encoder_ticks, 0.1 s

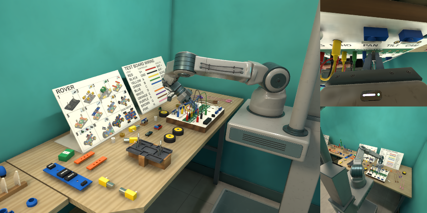R joints -34 81 -62 94 -143 -86 -55, 434 -88 57, -73 -17 -66, 22 -98 1, 10. Torso joints 533. Base. Camera -73 1168 609, 47 -80 -38, -85 -52 2
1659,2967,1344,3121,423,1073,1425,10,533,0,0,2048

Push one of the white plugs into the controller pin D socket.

1659,2972,1349,3122,430,1084,1426,0,532,0,0,2048
